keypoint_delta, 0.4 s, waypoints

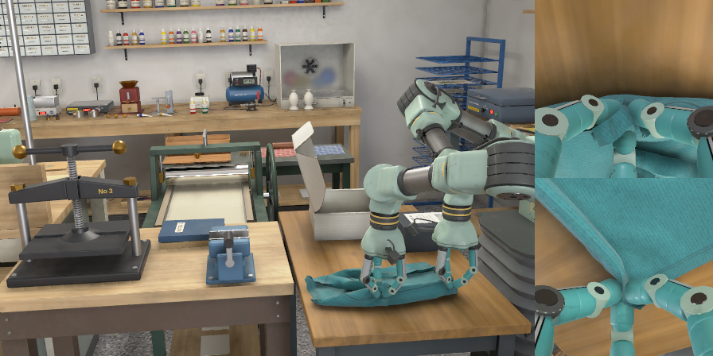R 392 584 1181, -2 100 -6, 81 5 59, 1, tips 0 -9 143, 8 4 142, -7 3 142. L 228 584 1147, -3 100 -2, -85 -3 -53, 3, tips 0 12 144, 8 -4 143, -7 -4 142. Base. Camera 622, -1 27 96, 100 3 0

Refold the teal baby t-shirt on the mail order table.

R498493523493497476510500488t500518489i478488484m522489483 L497490522495498481507500489t500482490i476513482m522512484 B500500500
